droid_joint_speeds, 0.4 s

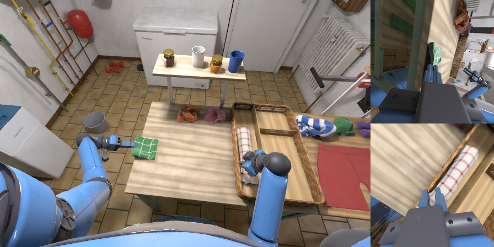R joints 10 -13 134 12 -99 -56, 411 -226 134, 40 14 -91, 72 -66 21, 18. L joints 41 21 59 56 -104 -30, 492 334 35, 26 -83 -49, 0 -50 86, 2. Torso joints 702. Base. Head 6 54. Camera 103 7 818, 58 6 -81, 10 -99 0

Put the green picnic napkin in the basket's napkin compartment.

[0.00, 0.00, 0.00, 0.00, 0.00, 0.00, 0.81, -0.06, -0.16, 0.57, -0.19, -0.05, 0.21, 0.97, 0.000, 0.000, 0.000, 0.000, 0.00, 0.00]
